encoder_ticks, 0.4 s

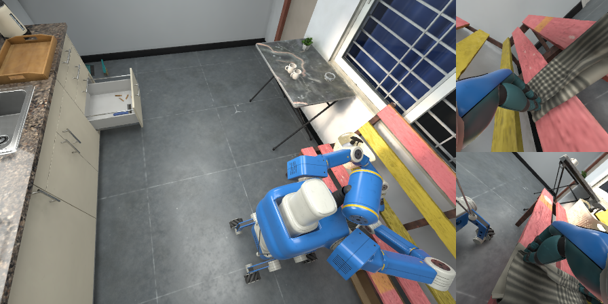R joints 88 52 -116 120 56 -14 23, 404 -35 331, 0 0 -100, 14 99 0, 0, tips 14 40 126, 21 51 126, 4 51 126. L joints 86 27 -108 62 -33 34 114, 614 -38 332, 0 1 -100, -9 100 1, 0, tips 14 -38 126, 22 -48 125, 4 -50 126. Torso joints 299. Base. Camera -544 -148 1683, 20 50 -84, 96 -28 6
3051,2642,723,3418,2688,1888,2308,0,14,40,126,21,51,126,4,51,126,3027,2351,821,2758,1673,2440,3348,0,14,-38,126,22,-48,125,4,-50,126,299,0,0,2048

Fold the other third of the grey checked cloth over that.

3015,2621,810,3408,2824,1742,2191,0,16,54,121,20,41,122,4,47,124,2961,2393,899,2769,1697,2439,3254,0,16,-55,121,20,-41,122,4,-45,123,300,0,0,2048
